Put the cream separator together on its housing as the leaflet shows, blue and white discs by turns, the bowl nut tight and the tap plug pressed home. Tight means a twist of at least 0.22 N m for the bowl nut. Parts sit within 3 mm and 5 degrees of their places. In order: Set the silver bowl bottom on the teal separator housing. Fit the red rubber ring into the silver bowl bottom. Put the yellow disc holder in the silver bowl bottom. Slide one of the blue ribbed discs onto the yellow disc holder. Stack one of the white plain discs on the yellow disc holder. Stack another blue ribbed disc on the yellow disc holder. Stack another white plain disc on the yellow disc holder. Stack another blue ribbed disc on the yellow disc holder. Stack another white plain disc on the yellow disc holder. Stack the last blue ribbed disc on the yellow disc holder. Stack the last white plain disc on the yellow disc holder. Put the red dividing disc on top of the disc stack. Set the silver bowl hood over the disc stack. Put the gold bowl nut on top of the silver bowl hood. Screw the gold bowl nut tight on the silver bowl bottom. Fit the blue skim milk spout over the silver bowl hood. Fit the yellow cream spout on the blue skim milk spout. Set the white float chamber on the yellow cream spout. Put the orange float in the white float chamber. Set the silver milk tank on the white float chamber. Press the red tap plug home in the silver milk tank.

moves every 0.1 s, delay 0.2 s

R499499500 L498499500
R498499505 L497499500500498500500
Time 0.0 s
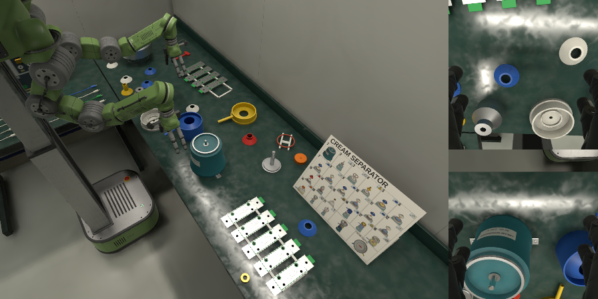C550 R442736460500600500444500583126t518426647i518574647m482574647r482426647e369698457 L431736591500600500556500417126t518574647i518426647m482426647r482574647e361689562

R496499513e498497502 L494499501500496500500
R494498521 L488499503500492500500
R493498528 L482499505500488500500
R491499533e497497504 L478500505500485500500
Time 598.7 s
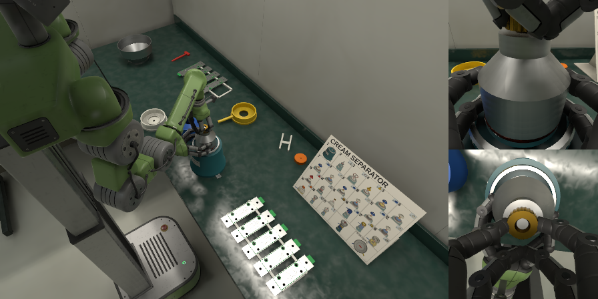C550 R473724461500600500565500424020t518482645i518518645m482502645r482496645e445679392 L475743464589510544544500410078t518548647i518454647m482454646r482547647e351705453

R497498502500520500500
R498499502501520500500
R498499502501520500500
R499499502500520500500
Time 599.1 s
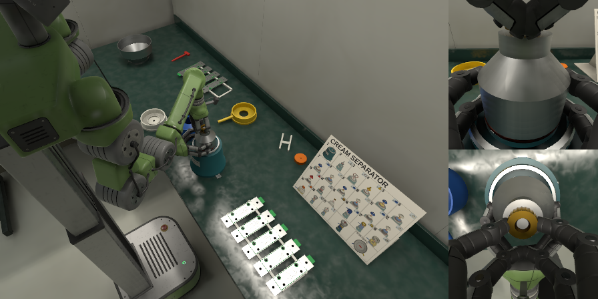C550 R472724463500600499541499409020t518482645i518518645m482502645r482496645e445680394 L475743464589510544544500410078t518547647i518454647m482454646r482547647e351705453

R499500503500520500500
R499499503500520500500
R499499502501519500500
R499499502501519500500
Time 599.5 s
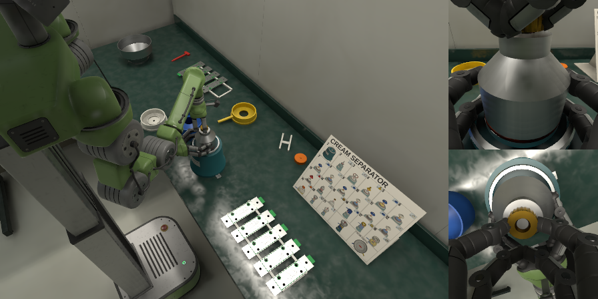C550 R472724464500600499513499401020t518482645i518518645m482502645r482496645e445681395 L475743464589510544544500410078t518547647i518454647m482454646r482547647e351705453

R500499502500520500500
R500499503500520500500
R500499502500520499500
R500499502501519499500
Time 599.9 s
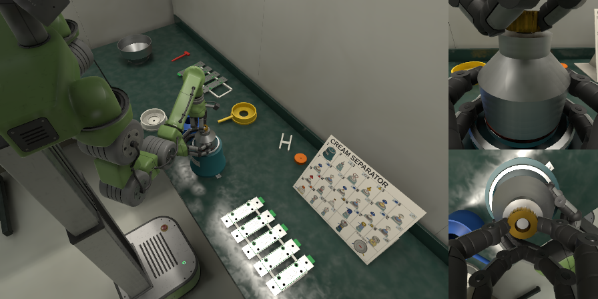C550 R472724465499600499485499401020t518482645i518518645m482502645r482496645e446683397 L475743464589510544544500410078t518547647i518454647m482454646r482547647e351705453

R500499502501519500500e501499502
R501500502500520500500
R501500502500520500500
R501499502500520500500
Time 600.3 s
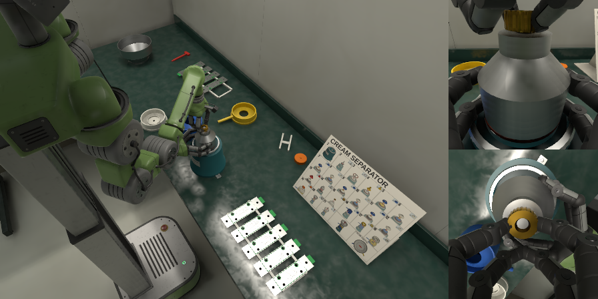C550 R472724467500600500458500409020t518482645i518518645m482502645r482496645e446684398 L475743464589510544544500410078t518547647i518454647m482454646r482547647e352705453

R502499502501520500500e501500502
R502499501501520500500
R502499501500519500500e501497501
R502499501500519499500 Le499504500
